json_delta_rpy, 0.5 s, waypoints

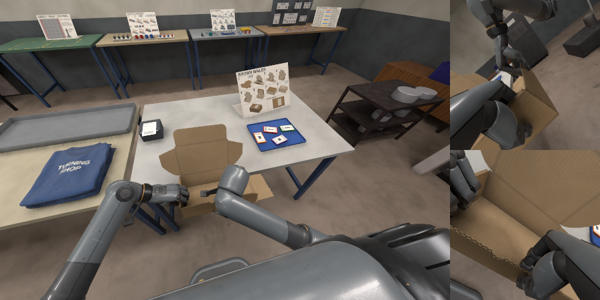R 360 -86 874, -33 3 -94, 94 -11 -33, 0, tips 15 36 122, 24 48 123, 6 52 124, -13 53 120. L 401 96 859, 2 -25 -97, -3 97 -25, 4, tips 16 -40 121, 25 -60 124, 6 -61 124, -14 -63 120. Base. Head -14 49. Camera 126 -19 1459, 64 -16 -75, -25 -97 0

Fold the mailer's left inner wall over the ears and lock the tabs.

{"right": {"position": {"x": 75.1, "y": 1.1, "z": -5.5}, "rotation": {"roll": 3.8, "pitch": -7.1, "yaw": 0.2}, "thumb": {"thumb_x": 6.6, "thumb_y": 35.8, "thumb_z": -18.0}, "index": {"index_x": -1.6, "index_y": -17.9, "index_z": -9.0}, "middle": {"middle_x": 0.0, "middle_y": -10.1, "middle_z": -5.6}, "ring": {"ring_x": 0.1, "ring_y": -1.7, "ring_z": -0.6}}, "left": {"position": {"x": 76.8, "y": -1.2, "z": -6.2}, "rotation": {"roll": -0.6, "pitch": 0.1, "yaw": 0.0}, "grip": 0.00, "thumb": {"thumb_x": 5.0, "thumb_y": -26.8, "thumb_z": -13.8}, "index": {"index_x": -0.9, "index_y": 16.9, "index_z": -6.8}, "middle": {"middle_x": 0.0, "middle_y": 7.4, "middle_z": -3.4}, "ring": {"ring_x": -0.1, "ring_y": 2.8, "ring_z": -1.1}}, "base": {"forward": -0.7, "left": 0.0, "turn_left": 0.0}, "head": {"pan": -0.1, "tilt": 0.0}}
